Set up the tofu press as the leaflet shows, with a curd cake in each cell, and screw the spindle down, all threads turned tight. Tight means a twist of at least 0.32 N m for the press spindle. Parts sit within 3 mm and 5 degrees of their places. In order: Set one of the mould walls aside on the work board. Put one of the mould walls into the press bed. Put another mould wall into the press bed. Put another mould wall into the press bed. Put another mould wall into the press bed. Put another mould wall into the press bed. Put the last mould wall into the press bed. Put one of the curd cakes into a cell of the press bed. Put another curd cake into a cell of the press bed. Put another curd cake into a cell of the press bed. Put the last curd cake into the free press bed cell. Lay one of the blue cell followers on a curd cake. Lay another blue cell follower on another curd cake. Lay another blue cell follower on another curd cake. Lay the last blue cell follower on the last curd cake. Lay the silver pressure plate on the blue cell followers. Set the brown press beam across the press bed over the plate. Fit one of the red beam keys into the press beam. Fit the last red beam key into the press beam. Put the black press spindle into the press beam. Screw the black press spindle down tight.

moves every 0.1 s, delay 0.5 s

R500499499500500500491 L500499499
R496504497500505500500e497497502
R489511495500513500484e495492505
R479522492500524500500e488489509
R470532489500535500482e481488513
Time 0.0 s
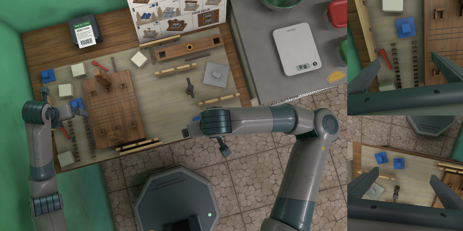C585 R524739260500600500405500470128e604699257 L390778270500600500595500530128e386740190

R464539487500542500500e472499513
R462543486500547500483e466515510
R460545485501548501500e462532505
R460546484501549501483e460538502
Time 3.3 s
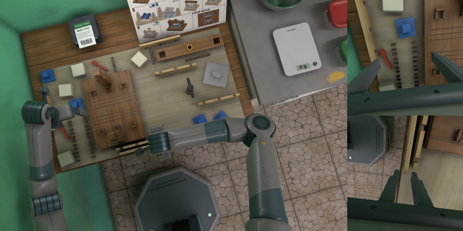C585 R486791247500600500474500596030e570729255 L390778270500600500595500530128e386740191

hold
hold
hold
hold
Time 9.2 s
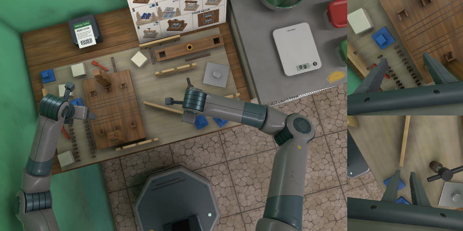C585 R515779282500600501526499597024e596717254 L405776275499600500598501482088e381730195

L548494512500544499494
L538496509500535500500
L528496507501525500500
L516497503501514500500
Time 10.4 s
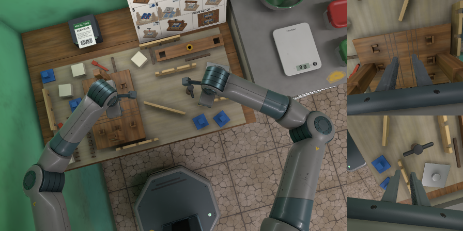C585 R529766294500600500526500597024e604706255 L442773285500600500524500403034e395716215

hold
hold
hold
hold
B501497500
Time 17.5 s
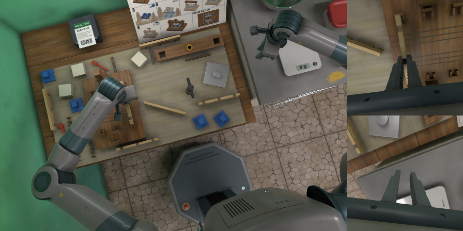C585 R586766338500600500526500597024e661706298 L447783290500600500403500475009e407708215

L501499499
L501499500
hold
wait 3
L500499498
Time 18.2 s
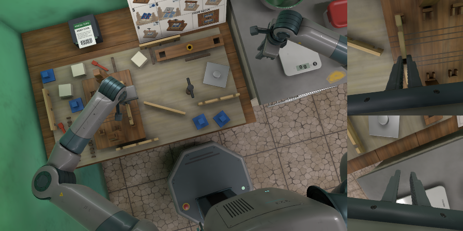C585 R586766338500600500526500597024e661706298 L447783290500600500403500475009e407708215

L499501496
L499503495
L499504496
L500505498
L500505499
L501506499
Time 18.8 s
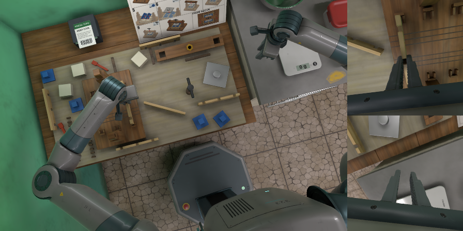C585 R586766338500600500526500597024e661706298 L448783290500600500403500475009e407708215

L501506499
L500506499
L500505499
L500504499
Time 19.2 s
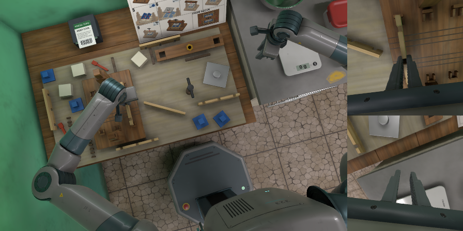C585 R586766338500600500526500597024e661706298 L447784289500600500403500475009e407709214

hold
hold
hold
L500500499500500500514
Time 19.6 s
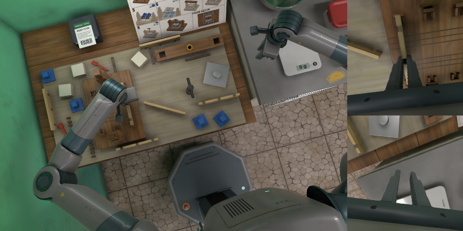C585 R586766338500600500526500597024e661706298 L447786289500600500403500475009e407710214

L500500499500500500513
hold
hold
L501493499
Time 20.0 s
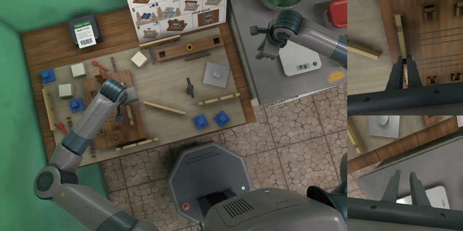C585 R586766338500600500526500597024e661706298 L447788289500600500403500475009e408710214

L501483499
L503470495500496500500e495486501
L507459488500489500500e492482498
L513461477500478500503
L521474466500466500500
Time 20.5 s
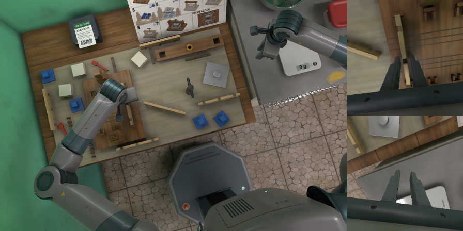C585 R586766338500600500526500597024e661706298 L447788289500600500403500475022e408710214

L524490458500458499495
L524503454500453499500
L518510452500452499496
L512513451500452499500
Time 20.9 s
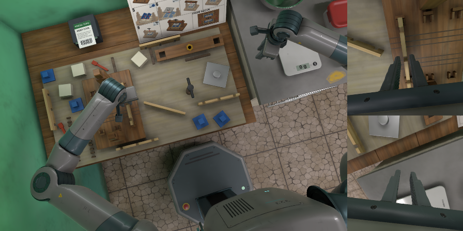C585 R586766338500600500526500597024e661706298 L448780288500600500404500471022e406707214

L504514450499452499500
L497514449499452499500
L490513450499453500500
L487512452499455500503
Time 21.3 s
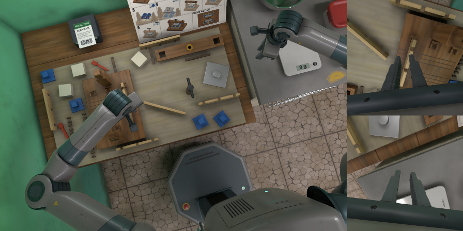C585 R586766338500600500526500597024e661706298 L455774276500600501425500434020e403707208

L487510459500462500500
L490507469500471500496
L493505479500481500500
hold
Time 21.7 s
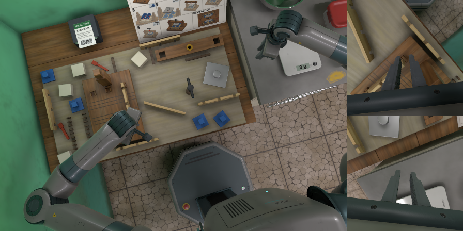C585 R586766338500600500526500597024e661706298 L457779260500600501471501404020e401710195

hold
hold
hold
hold
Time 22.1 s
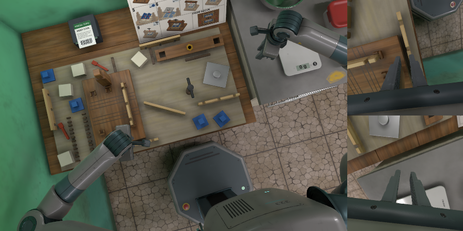C585 R586766338500600500526500597024e661706298 L453783245500600501517501401018e398708181

hold
L502510499
L503521499
L503526499
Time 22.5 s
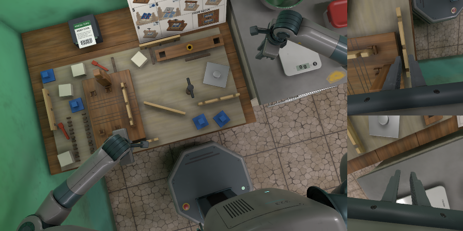C585 R586766338500600500526500597024e661706299 L452784243500600501526501403018e398707178

L502523499
L501514500
L501507499
hold
L500500499500500500482
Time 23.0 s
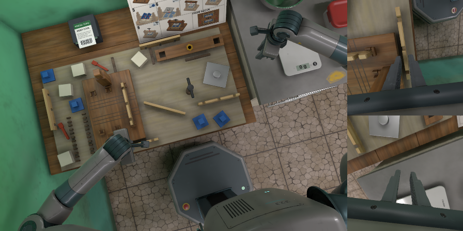C585 R586766338500600500526500597024e661706299 L452788243500600500525500403018e398708178

hold
hold
hold
hold
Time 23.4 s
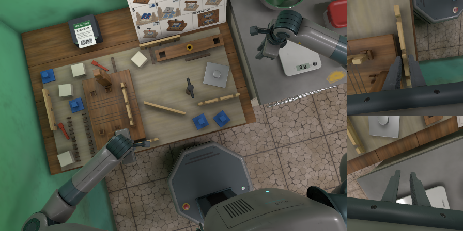C585 R586766338500600500526500597024e661706299 L453793243500600500525500403018e399711178

hold
L501487499
L501472499
L501453499
L501440499
L501431499
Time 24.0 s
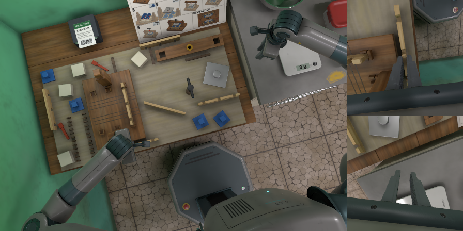C585 R586766338500600500526500597024e661706299 L453793243500600500525500403009e399711178

L501427499
L501426499499500500500
L499427501499498500500
L493429506499490500500
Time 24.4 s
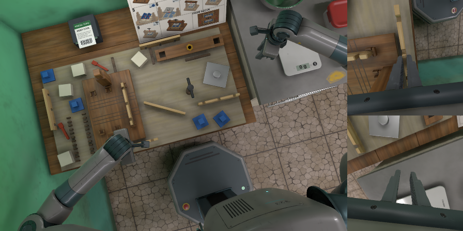C585 R585766338501600500526500597024e661706299 L453783243500600501525501403009e398708178

L485435512499481500500e495473514
L473452521500467500500
L464472529500456500500
L458493533500449500500
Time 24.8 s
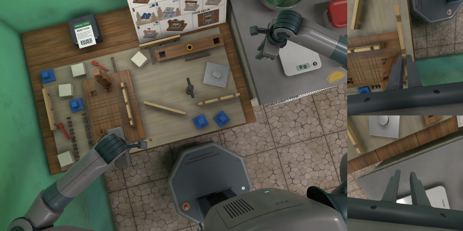C585 R586766338501600500526500597024e661706299 L453759243500600501526501403009e395699180

L456507536500447500500
L455518536500446501500
L455524535501446501500
L456533534501447502500
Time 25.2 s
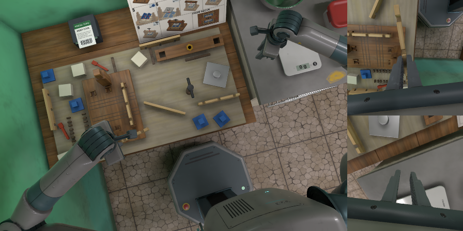C585 R586766338500600500526500597024e661706299 L448741247500600500543500409009e394690184

L459542532501451502500
L465553528501458501500
L473561522501467501500
L482565514501478501500
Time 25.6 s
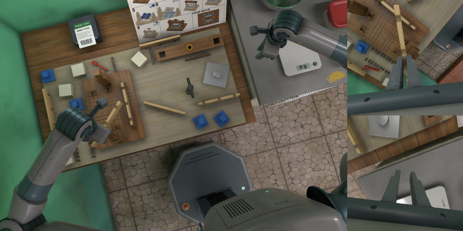C585 R585766338500600500526500597024e661706299 L432742260501600499590499456009e394691186

L490564507501488502500
L497553502
L500539499501499501500
L501522499
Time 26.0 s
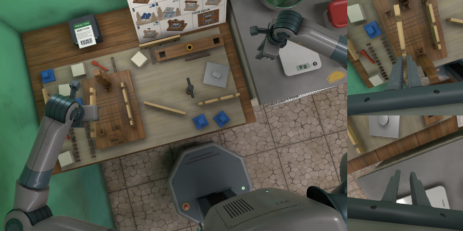C585 R586766338500600500526500597024e661706298 L419756271501600499600499510009e395696189

L501510499
hold
hold
hold
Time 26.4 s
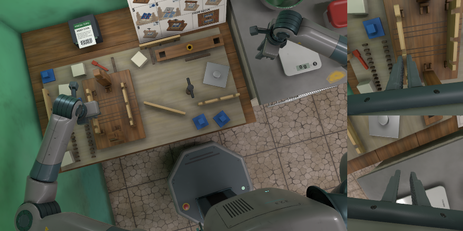C585 R585766338501600500526500597024e661706298 L415776274500600499597500525009e398705190

hold
hold
hold
L502498499
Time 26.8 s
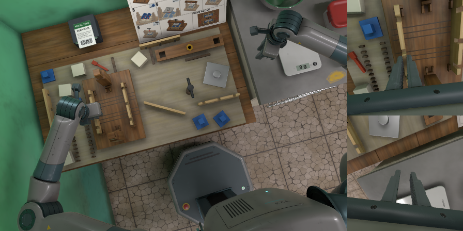C585 R586766338500600500526500597024e661706298 L415780274500600500597500525009e399707190

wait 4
L501501500
L501502501
L501504501
L501505500
L501505499
L501506499
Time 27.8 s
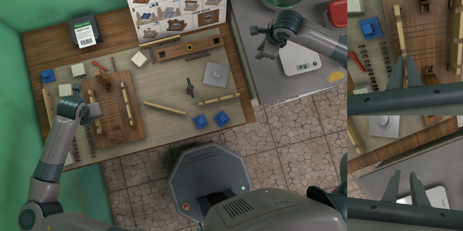C585 R585766338500600500526500597024e661706298 L415780274500600500597500525009e399707190

L500505499
L501506499
L501506499
L501505499
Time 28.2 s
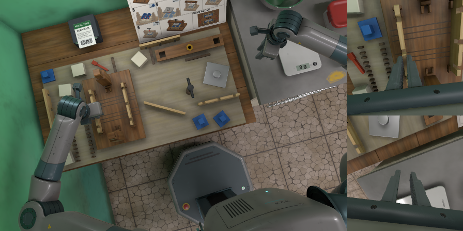C585 R585766338500600500526500597024e661706298 L415782274500600500597500525009e399708191

L501503499e500499503
hold
hold
hold
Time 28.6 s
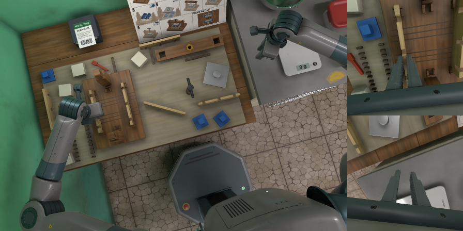C585 R585766338500600500526500597024e661706298 L415784274500600500597500525009e399708190

hold
L501500499500500500514
L501500499500500500513
L501500499
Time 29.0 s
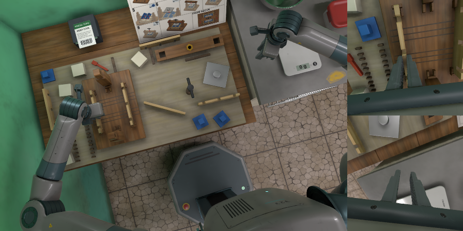C585 R586766338500600500526500597024e661706298 L415785274500600500597500525009e399708191

hold
L501492499
L502481499
L509467501500503500500
L521456503500507500500
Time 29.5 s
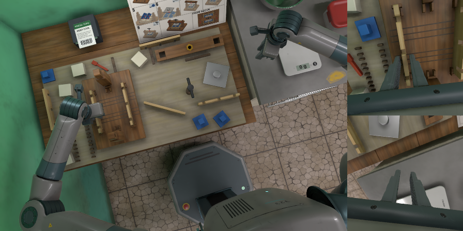C585 R586766338500600500526500597024e661706299 L415786274500600500597500525022e399708191

L537457505500512500505
L552468507500517500500
L563483509500521500500
L568494510499523500500
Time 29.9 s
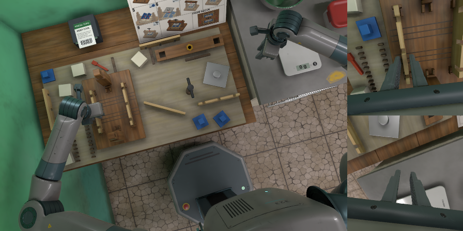C585 R585766338500600500526500597024e661706299 L415784274500600500597500525022e399708191

L570500511499524500500
L570503510499524500500
L570503510500524499500
L570503510500524499500e526514545
